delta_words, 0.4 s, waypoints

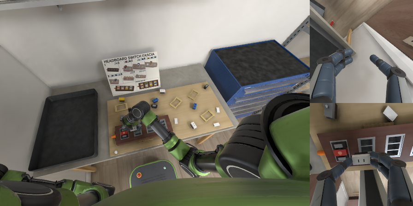R -138 763 270, -1 100 0, 97 1 23, 41, tips 0 -30 146, 12 28 147, -12 28 146. L -582 631 -81, -24 97 -4, -44 -14 -89, 40, tips 0 29 146, 12 -28 147, -12 -28 147. Base. Head -14 59. Camera 879, 0 86 52, 100 0 0

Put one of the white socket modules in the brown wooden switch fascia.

R right 23 down 18 near 14 tipaway 0 close 16t500504499i500497500m500497499 L right 0 tipaway 0t500501500i500500500m500500500 B500500500 E501500
